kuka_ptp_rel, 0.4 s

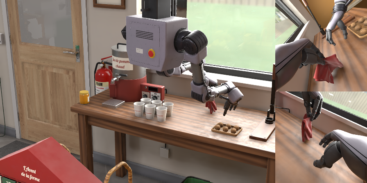R joints 20 -9 67 32 -52 -35, 582 -67 866, 4 35 -94, 87 45 20, 58, tips 15 10 125, 24 83 125, 5 83 125, -14 83 121, -36 84 109. L joints 36 -8 57 33 -70 -65, 631 75 932, 8 -11 -99, -44 89 -14, 0, tips 15 -41 126, 21 -54 127, 5 -52 127, -12 -43 55, -28 -40 51. Torso joints 597. Base. Camera -1570 -1486 1850, 66 68 -32, 72 -70 -1

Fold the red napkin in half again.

R: PTP_REL {A1 -0.06, A2 -0.01, A3 0.06, A4 -0.02, A5 -0.02, A6 0.01}
R: GRIP(57.5)
L: PTP_REL {A1 0.19, A2 6.02, A3 -5.19, A4 19.76, A5 5.09, A6 -15.42}
